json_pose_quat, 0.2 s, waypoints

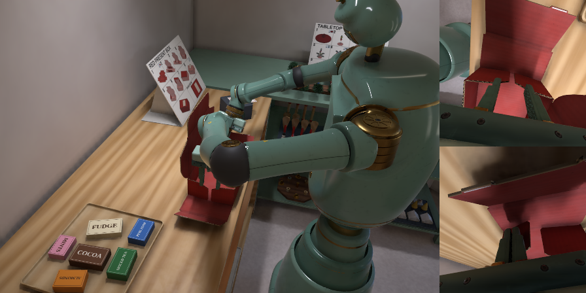R 487 -154 839, 21 47 -86, -98 11 -18, 2. L 456 124 879, 1 -1 -100, 100 -1 2, 42. Base. Camera 255 944 1597, 17 -81 -56, -97 -25 5
{"right": {"position": [0.487, -0.154, 0.839], "rotation": [0.245, -0.658, 0.705, 0.102], "gripper": 0.002}, "left": {"position": [0.456, 0.124, 0.879], "rotation": [0.009, 0.711, 0.703, 0.002], "gripper": 0.042}, "base": [0.000, 0.000, 0.000]}

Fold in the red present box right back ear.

{"right": {"position": [0.473, -0.096, 0.849], "rotation": [0.229, -0.660, 0.714, -0.048], "gripper": 0.006}, "left": {"position": [0.457, 0.125, 0.874], "rotation": [0.007, 0.711, 0.704, 0.002], "gripper": 0.044}}
